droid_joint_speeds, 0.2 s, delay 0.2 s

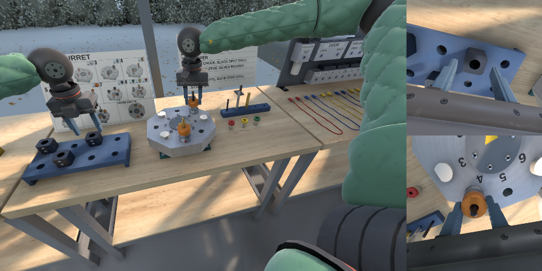R joints 124 50 -121 115 -73 78 80, 692 -245 126, 0 0 -100, 38 92 0, 40. L joints 98 44 -91 114 97 -91 61, 699 135 101, 0 0 -100, -16 -99 0, 58. Torso joints 489. Base. Camera 139 -36 457, 69 -31 -66, -41 -91 0

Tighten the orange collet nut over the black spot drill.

[0.11, -0.05, -0.15, 0.00, 0.05, -0.08, 1.93, 0.72, 0.00, 0.00, 0.00, 0.00, 0.00, 0.00, 0.00, 0.47, 0.000, 0.000, 0.000, 0.00]
